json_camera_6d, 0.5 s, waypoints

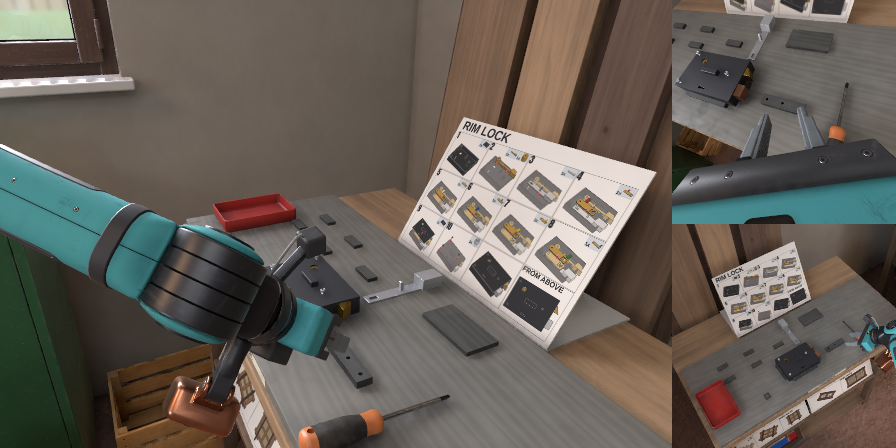R -14 138 597, 43 39 81, 81 21 -54, 37. Camera 478, 0 -91 -41
{"arm": {"position": [-0.014, 0.138, 0.597], "rotation": [0.384, -0.896, 0.224, 0.815, 0.214, -0.539], "gripper": 0.037}}

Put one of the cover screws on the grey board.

{"arm": {"position": [-0.018, 0.112, 0.658], "rotation": [0.187, -0.790, 0.584, 0.969, 0.052, -0.240], "gripper": 0.033}}
